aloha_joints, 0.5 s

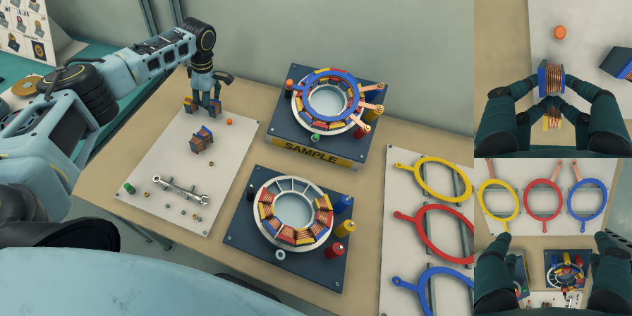R joints 133 74 -119 112 -75 98 36, 414 -340 1131, 0 0 -100, -100 0 0, 112, tips 19 -66 131, 19 66 131, -19 66 131, -19 -66 131. L joints 73 39 -74 58 76 -87 20, 592 321 941, 0 0 -100, -100 -4 0, 26, tips 19 20 130, 19 -23 131, -19 -4 130, -19 5 130. Torso joints 760. Base. Camera 121 27 1447, 51 21 -83, 38 -93 0
[1.267, 0.682, -1.296, 1.020, 1.327, -1.512, 0.351, 0.24, 0.019, 0.020, 0.130, 0.019, -0.023, 0.131, -0.019, -0.004, 0.130, -0.019, 0.005, 0.130, 2.327, 1.298, -2.081, 1.957, -1.311, 1.706, 0.630, 1.00, 0.019, -0.066, 0.131, 0.019, 0.066, 0.131, -0.019, 0.066, 0.131, -0.019, -0.066, 0.131, 0.760, 0.000, 0.000, 0.000]

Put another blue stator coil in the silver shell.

[1.315, 0.696, -1.329, 1.039, 1.363, -1.532, 0.360, 0.11, 0.019, -0.004, 0.119, 0.019, 0.015, 0.110, -0.019, 0.031, 0.104, -0.019, -0.029, 0.104, 2.326, 1.300, -2.081, 1.958, -1.312, 1.705, 0.630, 1.00, 0.019, -0.066, 0.131, 0.019, 0.066, 0.131, -0.019, 0.066, 0.131, -0.019, -0.066, 0.131, 0.760, 0.000, 0.000, 0.000]
